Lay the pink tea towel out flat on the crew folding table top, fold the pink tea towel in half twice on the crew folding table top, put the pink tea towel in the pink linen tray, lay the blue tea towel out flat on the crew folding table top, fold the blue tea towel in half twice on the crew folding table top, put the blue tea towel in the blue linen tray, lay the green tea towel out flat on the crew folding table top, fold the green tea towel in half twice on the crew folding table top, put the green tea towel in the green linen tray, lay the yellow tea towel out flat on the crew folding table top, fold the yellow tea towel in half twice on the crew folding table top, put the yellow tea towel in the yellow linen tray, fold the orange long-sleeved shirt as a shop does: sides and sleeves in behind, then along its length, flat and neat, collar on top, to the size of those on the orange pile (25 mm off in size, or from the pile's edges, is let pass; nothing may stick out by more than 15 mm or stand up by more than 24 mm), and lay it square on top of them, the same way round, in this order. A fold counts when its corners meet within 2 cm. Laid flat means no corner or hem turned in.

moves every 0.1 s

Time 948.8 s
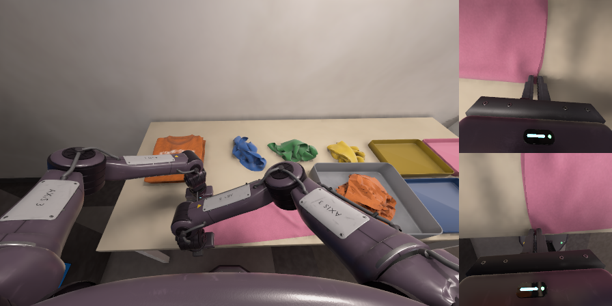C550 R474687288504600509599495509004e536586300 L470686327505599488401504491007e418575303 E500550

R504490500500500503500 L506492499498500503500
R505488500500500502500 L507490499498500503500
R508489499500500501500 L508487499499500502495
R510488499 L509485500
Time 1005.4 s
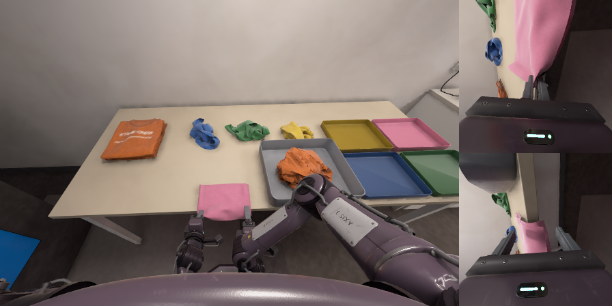C550 R517681317500538593500593462085e553596298 L468677318499553585501585447006e400613241 E500550

R499501511
R498500509
R498500510
R499501510
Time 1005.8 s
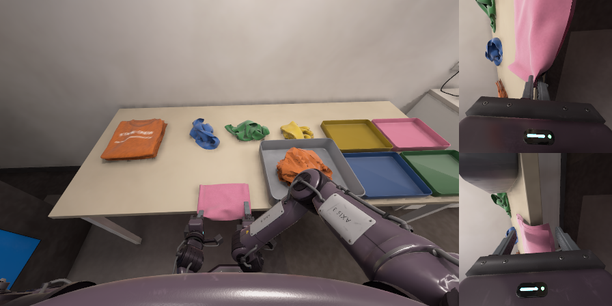C550 R517681323500538593500593462082e550593300 L468677318499553585501585447006e400613241 E500550

R499499507
R499496503500500500496
R499494500
R499494499501500500495
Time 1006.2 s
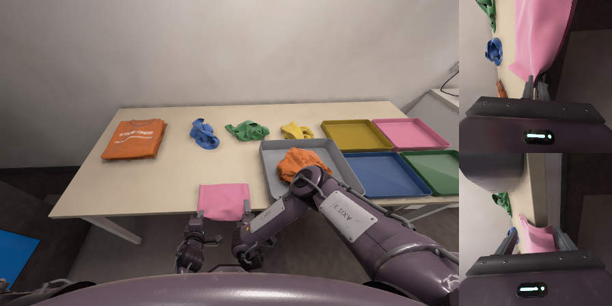C550 R517680325500538592500592462078e550591301 L468677318499553585501585447006e400613241 E500550

R499495497
R499497495500500500495
R499497494
R499498494500500499490
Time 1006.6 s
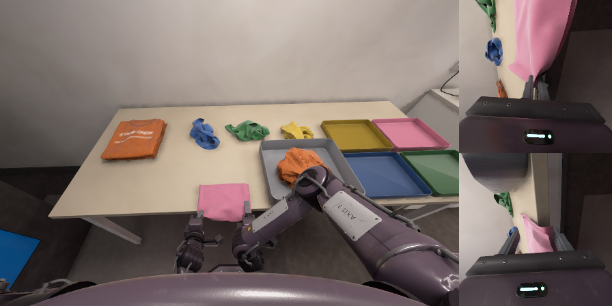C550 R517677323500538593500593462068e553591301 L468677318499553585501585447006e400613241 E500550

R499498493
R499498493500500500489
R499497494
R499497495501500500487
